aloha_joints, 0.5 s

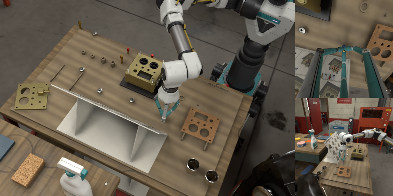R joints 128 29 -110 79 110 -86 -35, 753 -180 55, 0 -1 -100, 16 99 -1, 2, tips 0 -7 199, 6 3 199, -8 5 199. Torso joints 155. Base. Camera 1451 65 1250, -51 -24 -83, -51 86 7
[2.237, 0.504, -1.915, 1.370, 1.926, -1.505, -0.613, 0.01, 0.000, -0.007, 0.199, 0.006, 0.003, 0.199, -0.008, 0.005, 0.199, 0.155, 0.000, 0.000, 0.000]

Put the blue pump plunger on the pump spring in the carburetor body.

[2.334, 0.541, -1.911, 1.281, 2.021, -1.697, -0.664, 0.00, 0.000, 0.000, 0.197, -0.005, -0.002, 0.195, 0.004, -0.001, 0.194, 0.154, 0.000, 0.000, 0.000]
